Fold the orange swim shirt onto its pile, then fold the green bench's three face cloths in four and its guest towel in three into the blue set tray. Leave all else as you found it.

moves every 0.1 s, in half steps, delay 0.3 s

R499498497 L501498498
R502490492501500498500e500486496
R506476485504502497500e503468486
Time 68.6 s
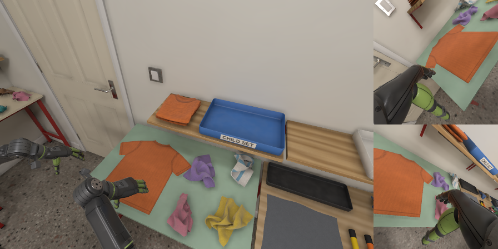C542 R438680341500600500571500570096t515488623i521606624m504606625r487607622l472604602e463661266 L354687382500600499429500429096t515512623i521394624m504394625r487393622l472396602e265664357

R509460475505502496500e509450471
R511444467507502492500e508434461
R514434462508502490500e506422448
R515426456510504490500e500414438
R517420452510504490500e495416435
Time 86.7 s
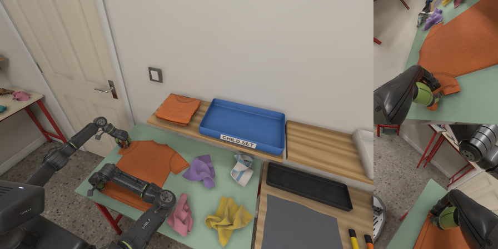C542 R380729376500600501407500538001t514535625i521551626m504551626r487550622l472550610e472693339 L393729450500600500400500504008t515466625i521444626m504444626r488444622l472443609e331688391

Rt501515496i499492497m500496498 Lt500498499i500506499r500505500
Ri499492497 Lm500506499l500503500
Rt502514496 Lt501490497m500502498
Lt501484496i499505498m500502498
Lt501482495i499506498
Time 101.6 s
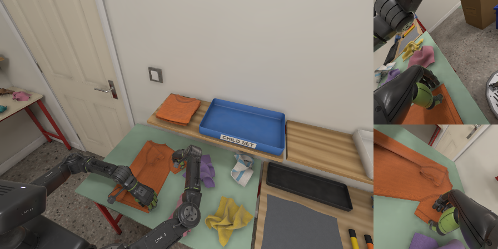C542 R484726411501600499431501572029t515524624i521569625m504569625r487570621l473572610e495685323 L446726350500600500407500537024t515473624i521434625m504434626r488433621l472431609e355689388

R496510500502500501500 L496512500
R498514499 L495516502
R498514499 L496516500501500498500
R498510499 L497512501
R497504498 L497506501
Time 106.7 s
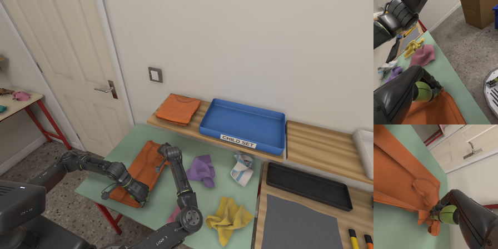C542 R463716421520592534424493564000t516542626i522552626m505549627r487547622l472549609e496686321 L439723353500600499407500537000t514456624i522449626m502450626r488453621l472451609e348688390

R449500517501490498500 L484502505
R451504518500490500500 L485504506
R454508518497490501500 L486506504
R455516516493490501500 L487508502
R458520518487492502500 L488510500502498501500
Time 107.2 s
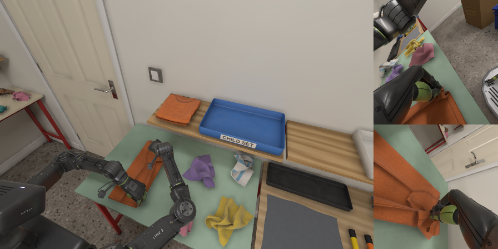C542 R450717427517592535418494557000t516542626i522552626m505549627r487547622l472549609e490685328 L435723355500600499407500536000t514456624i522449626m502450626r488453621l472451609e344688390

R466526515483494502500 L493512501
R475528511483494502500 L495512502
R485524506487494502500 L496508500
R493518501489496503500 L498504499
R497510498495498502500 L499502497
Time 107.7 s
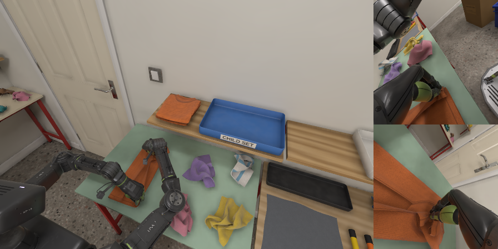C542 R442723430514596525415499552000t516541626i522552626m505549627r487547622l472549609e478685337 L433726356499600500406499535000t514456624i522449626m502450626r488453621l472451609e341690390

hold
hold
hold
hold
L501498498
R501498498
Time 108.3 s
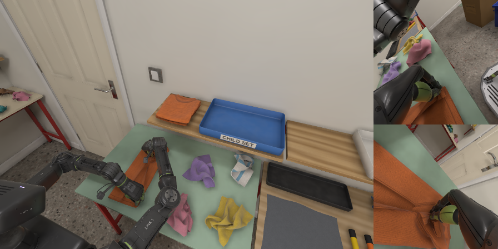C542 R441726431512597521414500551000t516541626i522552626m505549627r487547622l472549609e476686339 L433727355499600500406499535000t514456624i522449626m502450626r488453621l472451609e341691390

L501498498
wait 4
R496496500t503536483i497480491m500490494r500501500l500501500 L496498500t505471485i497519492m503509495r500499500l500499500
R490496501t501518492i498493496m499501497r500509501l498507501 L491498500499500497500t503486493i498507497m502500498r499492501l499494501
R485496503t499493498i499511499m500518501r500516501l499520501 L485498503t502508499i499490499m501489499r500484501l499484501
R481496505t499481499i500518499m501521499r499524501l500522500 L481498505t501519500i499484500m501484500r500483500l500478500
R477496508500500500500t500477499i500517499m502519499r501516500l501514500 L478498506500498500500t502522501i500482499m501487499l501484499
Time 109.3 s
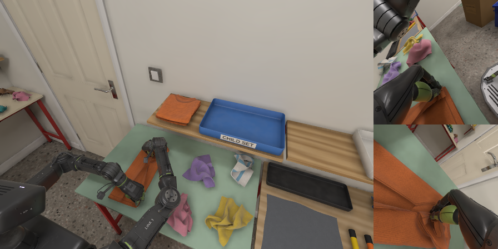C542 R440726431512597521414500551000t516542626i522552626m503549626r487548622l472550609e475686339 L432727356499600500406499535000t514457624i522449626m503449626r488453621l472450609e340691390

R476496507497500501500i500513500m501509499r501508499l501508499 L476498505t500515501i500488500m501490500r500491499
R476496507497502501500t500493500i500505500r501503499l501504499 L476500507500496500500t500505501i500496500r500494500
R476498507t500499500i500501500 L476500507
R474498506499504502500 L476500507500498500500t500498500i500501500
R474498506496504503500t500501500 L478500506500498500500
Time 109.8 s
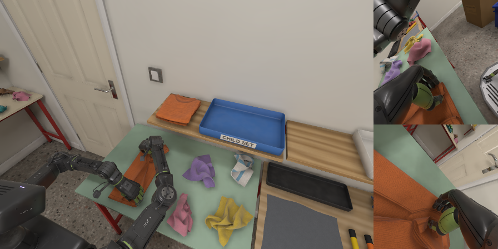C542 R435725433512597519414500551036t515521624i521572625m504572625r488571622l472573609e470685342 L427727357500600500406501534032t515477624i521430625m504432625r487433621l472428609e333691390

R476498507497504501500 L476500505500496500500
R474498506499504502500 L476500507
R475498504500506500500 L477498508502496501500
R475498504500506500500e486492504 L478498506
R477496503502506501500 L478498506500496500500
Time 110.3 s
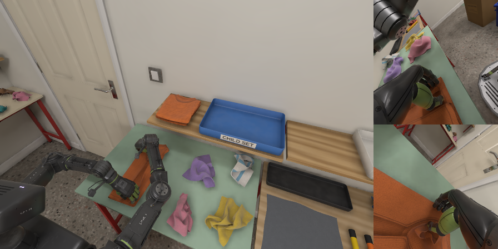C542 R428726435511598517416500554036t515521624i521573625m504572625r488573622l472575609e464684345 L421727360501600499405501531031t515476624i521430625m505430625r487430622l472428609e326691390

R480496503502506501500 L481498505
R483498502500504500500 L485498503500498500500
R488498500 L490500501
R496498500500502500500 L496500500
hold
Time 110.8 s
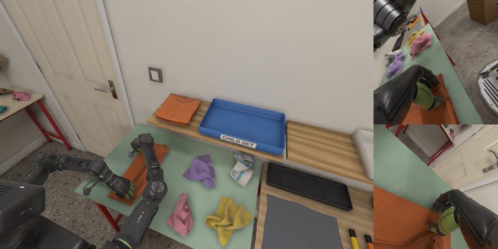C542 R421726437512598516419500558036t515521624i521573625m504572625r488573622l472575609e461683347 L415727362501600500404501528031t515475624i521430625m505430625r487430622l472428609e320691389

hold
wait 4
R502498497
hold
hold
hold
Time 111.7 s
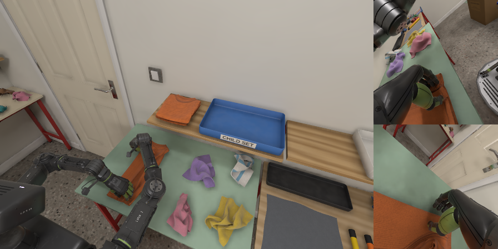C542 R421726437512598516419500559036t515521624i521573625m504572625r488573622l472575609e460683347 L414727362501600500404501528031t515475624i521430625m505430625r487430622l472428609e319691389

R505482491505500496500t500505500i500496500m500495500r500495500l500494500
R511466485510500494500
R531464478511502492500i500496500m500495500r500495500l500495500
R548472472510502494500t500504500i500496500m500495500r500495500l500495500
R560480470507504495500t500504500i500496500m500495500r500495500l500495500
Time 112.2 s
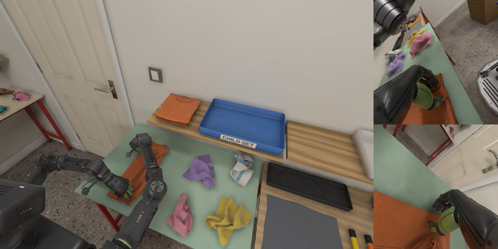C542 R422722436515597520419500559029t515525624i521570625m504569625r488569622l472570609e464682346 L414727362501600500404501528031t515475624i521430625m505430625r487430622l472428609e319691389

R566488468505504496500t500504500i500496500m500495500r500495500l501495500
R568492469505504496500t500504500i500496500m500495500r500495500l501495500e556500465
R567496471t500504500i500496500m500495500r500495500l500496500e552498465
R566502475499504502500t500504500i500496500m500495500r500495500l500496500e541504468
R566510480493506505500t499504500i500496500m500495500r500495500l500496500e531504474
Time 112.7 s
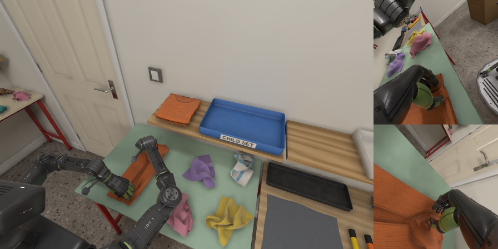C542 R440718428521594526421500562016t516531624i521563625m504561625r488561622l473562609e481682337 L414727362501600500404501528031t515475624i521430625m505430625r487430622l472428609e319691389

R557512484493504505500t499504500i500496500m500495500r500495500l500496500e522506480
R544510488494502503500t500504500i500496500m500495500r500494500l500496500
R521504491496502503500t500505500i500495500m500495500l500496500
Rt500505500i500495500l500496500
Rt500505500i500495500l500498500
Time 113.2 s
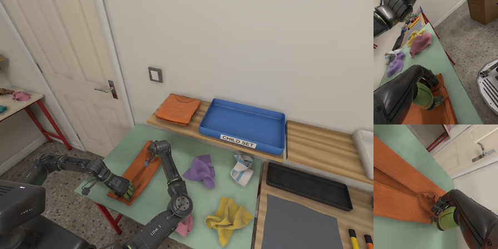C542 R454721423518596521423500564003t515537624i521557625m504553626r488553622l472556609e489683330 L414727362501600500404501528031t515475624i521430625m505430625r487430622l472428609e319691389

Rt500503499i500498499m500499499
Rt501513495i499493497m500497498
Rt503523490i499488495m500494497
Rt504530485i499483493m500492496
R497498501
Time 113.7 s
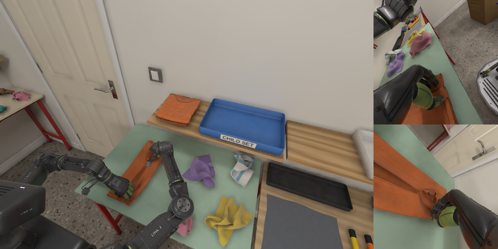C542 R454721423518596521424500565000t515543623i521552625m504550625r488551622l472553609e489683329 L414727362501600500404501528031t515475624i521430625m505430625r487430622l472428609e319691389

hold
Rt506526486
R501496498i503481492m502493496
hold
hold
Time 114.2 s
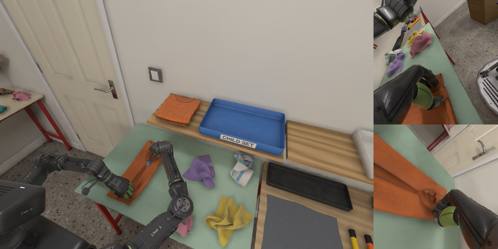C542 R454721423518596521424500565000t513546623i517554626m503549625r488551622l472553609e489683329 L414727362501600500404501528031t515475624i521430625m505430625r487430622l472428609e319691389

hold
Ri496484492
L499500497
hold
Rt503516490i494492495
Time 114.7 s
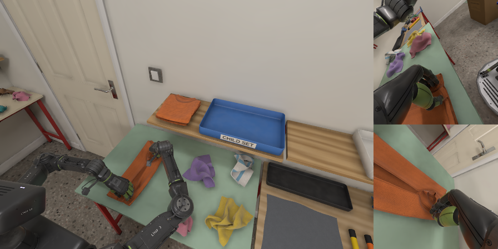C542 R454720423518596521424500565000t516551621i525548624m505549625r488551622l472553609e489683329 L414727362501600500404501528031t515475624i521430625m505430625r487430622l472428609e319691389

Ri495493497
Rt503514492i496491496 L498500499
Ri498489494
Ri498488494
Ri497489495
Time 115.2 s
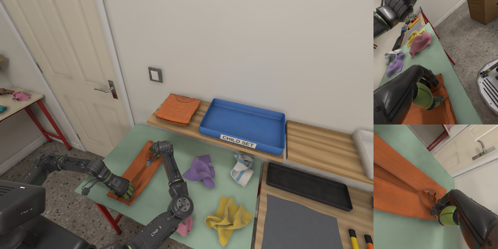C542 R454720423518596521424500565000t514557618i522547624m504548624r488551622l472553609e489683329 L414728362501600500404501528031t515475624i521430625m505430625r487430622l472428609e319691389

Ri497490495 L504498497t500512500i500487500m499488500r500488500l501488500
L506500497t500513500i500484499
Ri499489494 L509500496i500484499r500490500l501490500
L509498496i500490499m500496500l500496500
Ri499489495 L509498496i500499500
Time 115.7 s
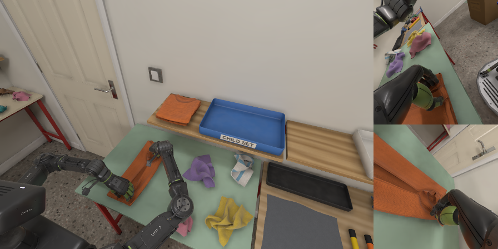C542 R454720423518596521424500565000t514558618i521547623m504548624r488551622l472553609e489683329 L415728362501600500404501528048t515484624i521420625m504421625r487421622l473419610e320691389

L509500496i500504501
L508500498i500506501
hold
hold
L499498497
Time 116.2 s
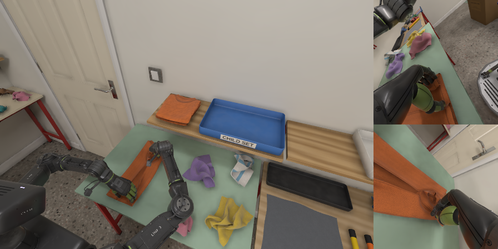C542 R454720423518596521424500565000t513558618i519546623m503549624r488551622l472553609e489683329 L417728362501600500404501528057t515489624i521417625m504418625r487418622l473415609e322692390

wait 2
R496498503t505509494i500492496m501495497r500501500l500501500 L499490497t500488500i500512500m500512500r500512500l500511500
R493498508500498500500t504494501i501503500m500504500r499507500l499507501 L499480497
R489496515499498502500t503478506i501513502m500514502r500510500l500512501 L494472499500496500500t500493500i500507500m500507500r500507500l500506499
R488496518496498503500t502470507i501518503m500517502r500514500l501514500 L486470501501490503500t501488498i500506499m500503499r500505500l500506500
R483496523496498503500t502469508i500517503m500513502r500511500 L474474506499478502500t502477494i500512497m500506498r500505500l500506500
R482498524498496503500t501470509i500516504m500511502l500505499 L461482508500470500500t500498500i500503500m500501500r500506500l500507500
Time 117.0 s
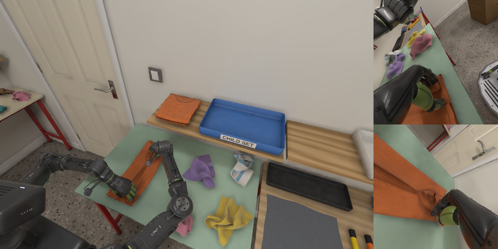C542 R453721425517596521423500564000t513557617i520546622m503549624r487555622l472557610e487683331 L417726361501600500404501528036t515479624i521428626m504428625r487428622l473425610e323690390

R482498524496496503500t501470510i500518506m500511503l500502500 L454486509501466498500t500494499i500506499m500504500r500506500l500506500
R482500524495496504500t501470510 L454488509500464500500t499512503i500495501m500499501r500497500l500498500
R484504525495494504500m500513504 L456488510500464500500i500496501l500496500
R486508522495494504500m500513503 L458490509502466501500
R490514513496496503500 L463496509502468501500
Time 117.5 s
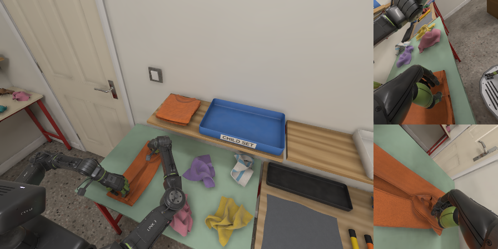C542 R448721432513598517421500562000t513556614i521547620m503554622r487568622l472570609e478682339 L407720364500600500400500500018t516467623i521436624m504432625r487435622l472433609e312687388

R495518504m500511503 L467500509500472500500
R498518499m500511504 L475502509500478500500
R501512498 L483500506499484502500
L493498501
L498498499502498501500
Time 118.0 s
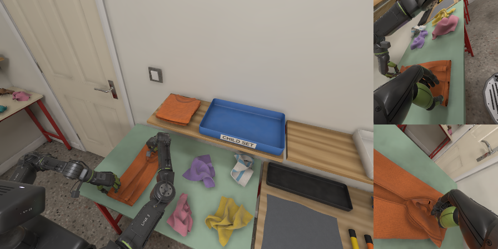C542 R446725436511598514419500559000t513557614i521548620m503555621r487568622l472570609e470682343 L398720367501600500403501474029t515475624i521431626m504431625r487430622l472429609e303687385

hold
hold
hold
R501498498499500502500
hold
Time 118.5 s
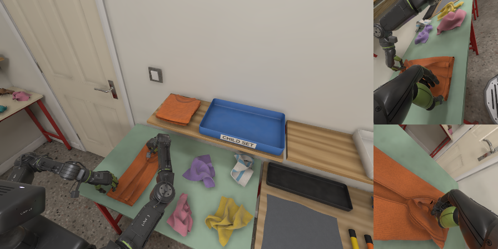C542 R446726436511598515419500559000t513556614i521548620m503555622r487568622l472570609e470682343 L396720368500600500405500469030t515475624i521431626m504431625r487430622l472429609e302686385

R499498497500500500500
hold
hold
hold
hold
hold
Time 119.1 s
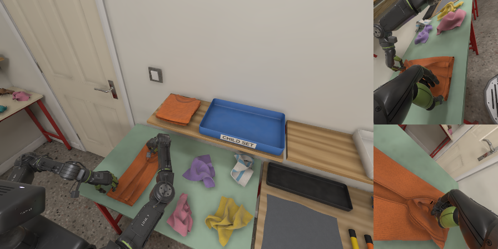C542 R446726436510598514419500559000t513556614i521548620m503555622r487568622l472570609e470682343 L396720368500600500405500469030t515475624i521431626m504431625r487430622l472429609e302686385

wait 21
Rt508508496i500513505m501511504
Rt510517489i500511504m501510503
Rm501510503
Rt509512491i500510503m501510503
Rt509510492i499511503m501511503
Rt509509493i499511503
Ri499511503
Ri500511503m500502500
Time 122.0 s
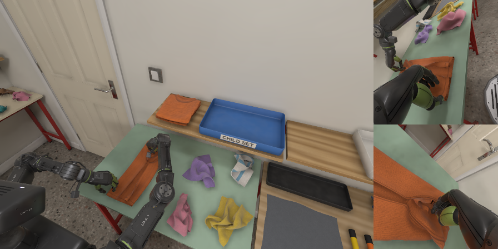C542 R446726436510598514419500559000t514563613i522553622m504564624r487568622l472570609e470682343 L396720368500600500405500469030t515475624i521431626m504431625r487430622l472429609e302686385

Ri500511503
Ri500511503
Ri499511503
Ri499511503
Ri499511502
Rt509507494i499510501
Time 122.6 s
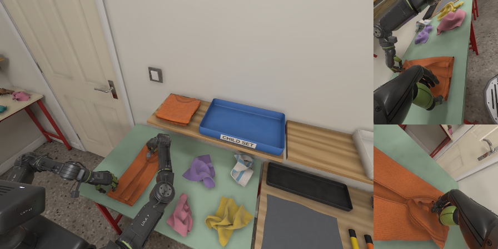C542 R446726436510598514419500559000t514565612i522558623m504571625r487568622l472570609e470682343 L396720368500600500405500469030t515475624i521431626m504431625r487430622l472429609e302686385

hold
R502498497t508505495
hold
Rt504503496
Rt503503496
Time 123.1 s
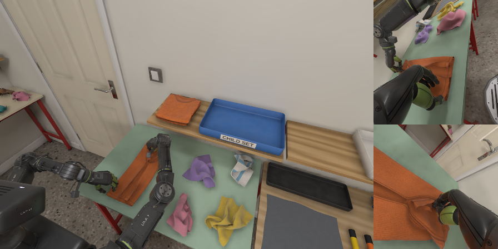C542 R446726436510598514419500559000t519570608i522573626m504571625r487568622l472570609e470682343 L396720368500600500405500469030t515475624i521431626m504431625r487430622l472429609e302686385

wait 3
R496498500
R488498500499500502500
R482498504496500503500
R478498506496500503500
R474498506
R475498504499502502500
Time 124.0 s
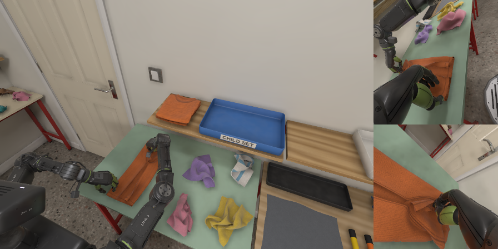C542 R444726436509599513419500559000t521570606i521574626m504571625r487568622l472570609e468682344 L396720367500600500405500469030t515475624i521431626m504431625r487430622l472429609e302686385

R477498503
R477498503500502500500
R475500504500504500500
R475500504500504500500
R480498503
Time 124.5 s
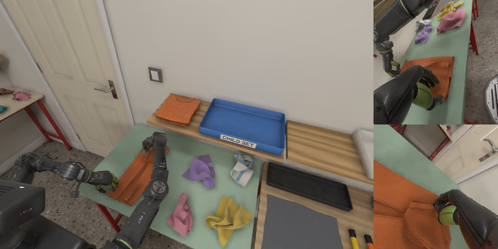C542 R437726438508599511420500560000t521570606i521574626m504571625r487568622l472570609e462681347 L396720368500600500405500469030t515475624i521431626m504431625r487430622l472429609e302686385

R486498501
R494498499
R499498497500502500500
hold
hold
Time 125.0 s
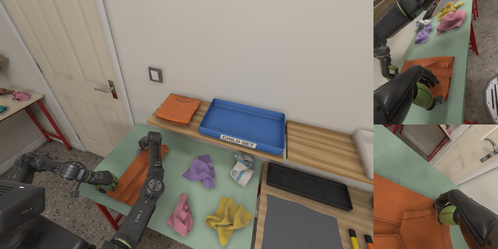C542 R433727440509599511421500561000t521570606i521574626m504571625r487568622l472570609e459681348 L396720368500600500405500469030t515475624i521431626m504431625r487430622l472429609e302686385

R498486495505502496500t498484510i500495500m500498500r500502500l500502500
R495476488508504493500t494459518e537496486
R494468474511506492500e557494479
R497466457510510494500t496470509e570490473
R501468432504512497500e579492461
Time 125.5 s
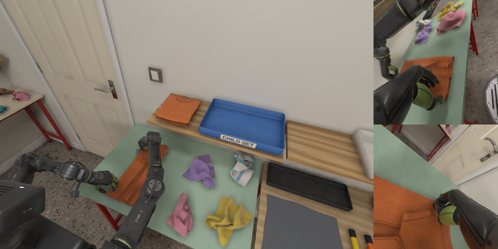C542 R432725439511599513422500563000t521563611i521571626m504570625r487569622l472571609e463681346 L396720368500600500405500469030t515475624i521431626m504431625r487430622l472429609e302686385

R509472411499514502500
R513478402494516506500
R516486401490516510500
R516492401489514512500
R518496402488514514500
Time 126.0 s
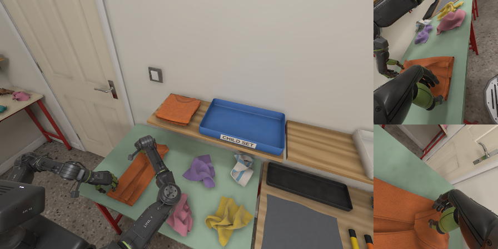C542 R433717421515598515431499572029t515525625i521569626m504569625r487570622l472572609e484679335 L396720367500600500405500469030t515475624i521431626m504431625r487430622l472429609e302686385

R518498402488516514500
R516498401488516514500
R512500401489514512500e544502438
R504502402490512510500e539498439
R493504402494512506500
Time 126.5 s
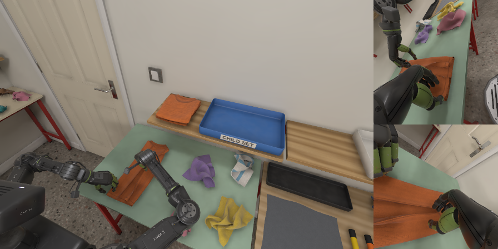C542 R437717394504600505442499581029t515525625i521569626m504569625r487570622l472572609e499682318 L396720367500600500405500469030t515475624i521431626m504431625r487430622l472429609e302686385

R486508403496510503500
R483510411498508499500
R485508421498506499500
R487506438497504501500
R490504456500504500500
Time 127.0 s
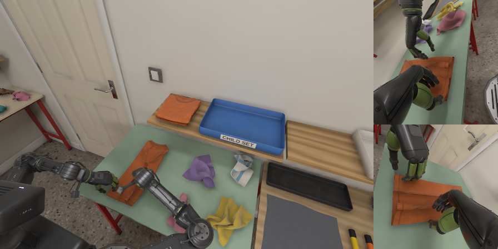C542 R434718368500600501451499587029t515525625i521569626m504569625r487570622l472572609e507683303 L396720367500600500405500469030t515475624i521431626m504431625r487430622l472429609e302686385

R495500476500502500500
R498500492
hold
hold
hold
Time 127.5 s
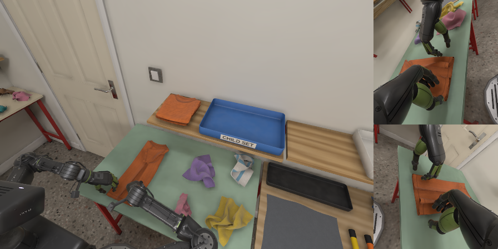C542 R432720358500600501453499588029t515525625i521569626m504569625r487570622l472572609e509683298 L396720367500600500405500469030t515475624i521431626m504431625r487430622l472429609e302686385

hold
R498498499
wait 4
R498500499 L498500499
Re501490498 Le495490497
Re500484496 Le496486495
Re499484493 Le495486493
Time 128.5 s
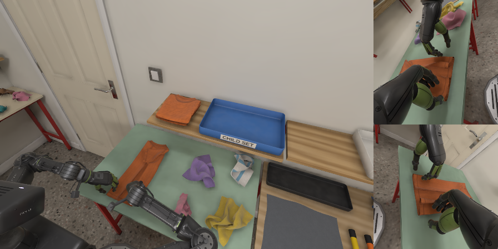C542 R432720358500600500453500588029t515525625i521569626m504569625r487570622l472572609e509683299 L396720367500600500405500469030t515475624i521431626m504431625r487430622l472429609e302686385

Re499486493 L499502497e495488493
Re499482493 Le495484493
Re498482492 Le493484492
Re498480492 Le494480490
Re498480492 Le494480490
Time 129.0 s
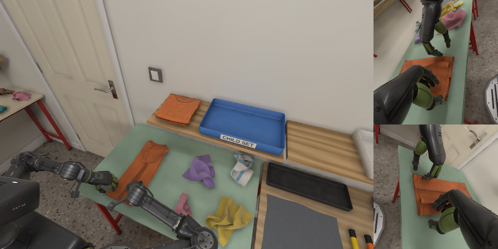C542 R432720358500600500453500588029t515525625i521569626m504569625r487570622l472572609e509679297 L396720367500600500405500469030t515475624i521431626m504431625r487430622l472429609e301682383

Re498480492 Le494480490
Re497480494 Le494480490
Re497482494 Le496482491
R498496499e497486494 Le498486492
Re497488496 Le497488494
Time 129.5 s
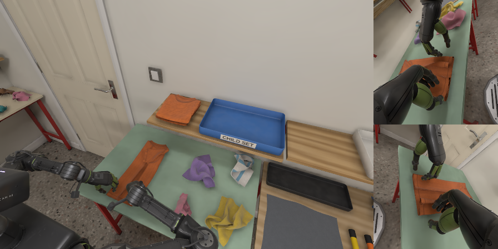C542 R432720358500600500453500588029t515525625i521569626m504569625r487570622l472572609e508673295 L396720367500600500405500469030t515475624i521431626m504431625r487430622l472429609e299677381

L498496499
Re499494497 Le499494497
hold
hold
hold
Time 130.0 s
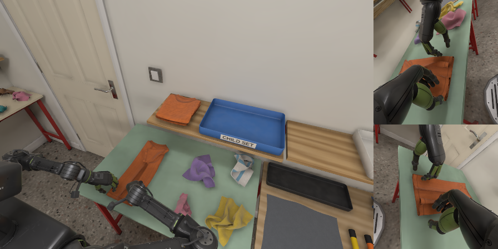C542 R432720358500600500453500588029t515525625i521569626m504569625r487570622l472572609e507671295 L396720367500600500405500469030t515475624i521431626m504431625r487430622l472429609e299674379

hold
R493500496503506502500t500503500i500497500m500497500r500497500l500498500 L499502497502496497500t500497500i500503500m500502500r500503500l500502500
R485504494510510503500t500506499i500498500m500499500r500496500l500496500 L497506498502490492500t500496499i500503499m500501500r500504500l500504500
R476510489513514505500t501512497i499495499m500497499 L494510499505484487500t501487497i500507498m500503499
R472512489515518506500t500501500i500498500m500498500 L494512499509482484500t500496499i500503499m500501500
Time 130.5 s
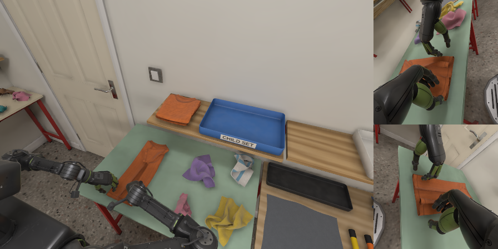C542 R432720358499600501455499589028t515525625i521568626m504569625r487570622l472571609e507671294 L396720367501600501405501468029t515475624i521432626m504431625r487430622l472429609e298674379

R471514491515518506500i500499500 L497516498508484486500t501491498i500505499m500502499
R475516495512516507500 L498518499505486487500t499505502i500498501m500501501
R485518498507510504500 L501518498t500499500i500500501m500501500
R493516501t500499500 L503516499t499506502i500496501m500498501
R497510501 L504510500m500500501
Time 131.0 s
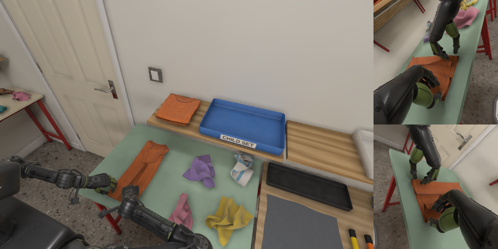C542 R425724357495599514469486594021t515529625i521565625m504566625r487566622l472568609e503682292 L396724368513599506412514455014t516465623i521438624m504434624r487434622l472432609e293680372

L503504499500498500500i500498500m500501500
Lt500502500
L498496499
R501500498 L498498499
R500506500 L498506499
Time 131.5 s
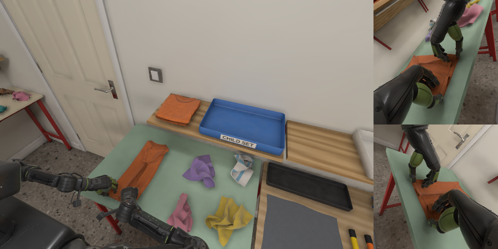C542 R424727357495599515470484594022t515528625i521565625m504566625r487566622l472568609e502684291 L397727368514599507413515454022t515471624i521434625m504435625r487434622l472432609e294683371

R500514500 L500512500502502501500
R498512499 L500510500
R500506500 L498506499
R500504500
L499504502
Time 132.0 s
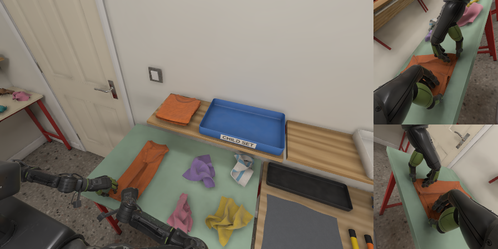C542 R423729357495599515470484594022t515528625i521565625m504566625r487566622l472568609e501685291 L396728368514599508412516455022t515471624i521434625m504435625r487434622l472432609e293683371

Ri500501500 Lt500502501
L500502500
hold
Lt500502501
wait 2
Rt500505500i500496500m500495500r500495500l500495500 Lt500495500i500504500m500504500r500506500l500505500
R499504502 L499504502
R498504503t500505500i500496500m500495500r500494500l500494500 L501504503t500495500i500504500m500504500r500506500l500506500
R498502503t500505500i500495500m500494500r500494500l500494500 L503502502t500495500i500504500m500505500r500506500l500506500
